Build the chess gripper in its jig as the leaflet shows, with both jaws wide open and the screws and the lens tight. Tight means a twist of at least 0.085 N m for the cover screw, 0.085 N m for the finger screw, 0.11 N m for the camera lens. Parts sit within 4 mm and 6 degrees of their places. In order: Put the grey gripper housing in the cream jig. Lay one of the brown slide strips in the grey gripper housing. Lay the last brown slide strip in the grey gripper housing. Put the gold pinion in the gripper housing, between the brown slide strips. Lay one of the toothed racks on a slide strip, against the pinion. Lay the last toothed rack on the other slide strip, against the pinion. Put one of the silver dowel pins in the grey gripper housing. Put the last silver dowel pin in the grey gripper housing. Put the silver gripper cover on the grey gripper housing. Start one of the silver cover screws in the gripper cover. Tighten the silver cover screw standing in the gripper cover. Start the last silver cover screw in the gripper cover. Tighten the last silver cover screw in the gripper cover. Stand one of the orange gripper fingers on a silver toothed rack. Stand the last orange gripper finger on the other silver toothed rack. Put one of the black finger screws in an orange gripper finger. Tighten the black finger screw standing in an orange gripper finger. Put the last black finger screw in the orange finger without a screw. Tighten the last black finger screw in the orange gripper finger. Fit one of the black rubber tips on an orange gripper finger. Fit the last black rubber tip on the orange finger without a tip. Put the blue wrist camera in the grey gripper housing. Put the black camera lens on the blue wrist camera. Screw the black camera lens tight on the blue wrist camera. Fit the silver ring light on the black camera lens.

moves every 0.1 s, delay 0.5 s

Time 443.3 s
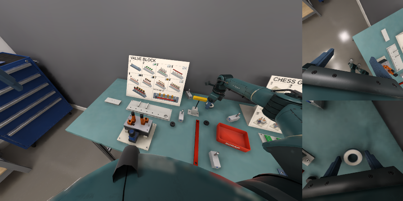C545 R604635373500600498574501567072e605559300 L382548304488596523588500548110e376500218 E490545

R500500500500500500460
R500500500500500500490
R500500500500500500490
R500500500500500500490
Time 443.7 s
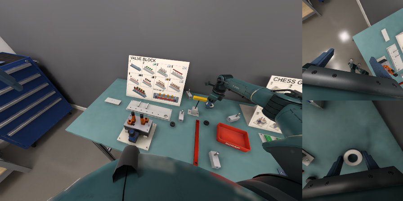C545 R604635373500600498574501567060e605559300 L382548304488596523588500548110e376500218 E490545

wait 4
R500496500
R499490500
R498480500
R495473500500498500500e508485498
R484465498500495500500
R473460496499492500500
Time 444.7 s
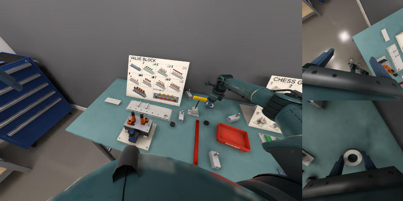C545 R604635373500600498574501567052e605559300 L382548304488596523588500548110e376500218 E490545

R465457496499490500500
R463456496500488500500
R462456496500488501500
R462457495499488501500
